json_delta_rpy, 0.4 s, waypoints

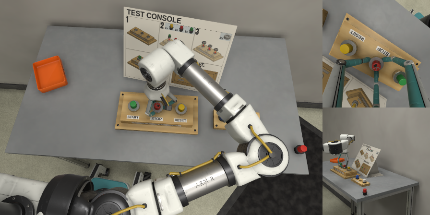R 435 -238 67, 0 0 -100, -14 99 0, 40, tips 0 -26 198, 22 14 199, -23 13 199. Base. Camera 116 -313 871, 37 7 -93, 17 -98 0

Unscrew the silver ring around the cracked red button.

{"arm": {"position": {"x": -0.2, "y": 0.7, "z": 0.7}, "rotation": {"roll": 0.2, "pitch": -0.4, "yaw": 58.3}, "grip": 0.14, "thumb": {"thumb_x": 0.0, "thumb_y": 33.5, "thumb_z": -12.2}, "index": {"index_x": -42.3, "index_y": -26.1, "index_z": -20.8}, "middle": {"middle_x": 43.2, "middle_y": -25.1, "middle_z": -20.8}}, "base": {"forward": 0.0, "left": 0.1, "turn_left": 0.0}}
